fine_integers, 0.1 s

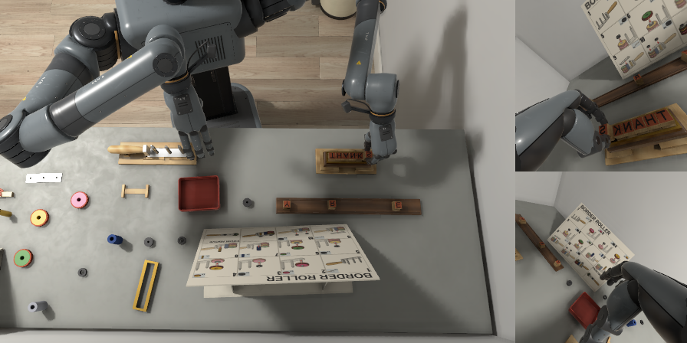R 345 -25 275, 0 0 -100, 100 0 0, 96, tips 17 -13 122, 29 106 123, 6 107 125, -18 107 121. L 461 419 78, 2 -1 -100, -100 -4 -2, 6, tips 16 -30 123, 25 -60 125, 6 -45 63, -14 -43 56. Base. Camera 696 31 1107, -25 6 -97, 25 97 -1
34461,-2462,27502,22212,22214,-6,9600,1683,-1269,12194,2906,10596,12350,560,10699,12461,-1797,10679,12108,46081,41870,7834,-22563,21781,-345,572,1588,-3034,12316,2468,-6012,12481,560,-4501,6338,-1356,-4288,5640,0,0,0

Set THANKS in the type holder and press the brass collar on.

34475,-2465,27486,22217,22207,-5,9600,1682,-1267,12194,2905,10594,12350,560,10697,12462,-1797,10676,12109,46062,41785,7479,-22561,21781,-344,0,2088,-4334,11916,2373,-4756,12065,560,-4510,6340,-1348,-4297,5642,8,3,0
